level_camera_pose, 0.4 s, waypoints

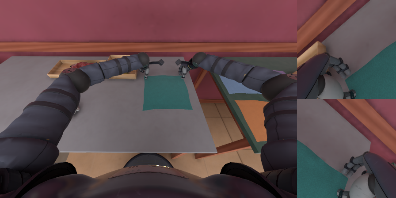R 245 492 570, 0 100 1, -4 -1 100, 33, tips 15 22 124, 24 70 125, 6 71 125, -10 40 66, -22 39 59. L -15 492 567, 0 100 1, 0 1 -100, 33, tips 15 -23 124, 24 -71 125, 6 -71 125, -10 -40 66, -22 -39 60. Base. Head 0 54. Camera 523, 0 81 58, 100 0 0
R561623393500600501496499600033t500500500i500500500m500500500r500500500l500500500 L496623392500600501500501400033t500500500i500500500m500500500r500500500l500500500 B500500500 E500500

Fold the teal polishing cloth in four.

R561627393500600501496499600034m500501500l501500499 L496627392500600501500501400033m500501500r500499500l501500500 B501500500
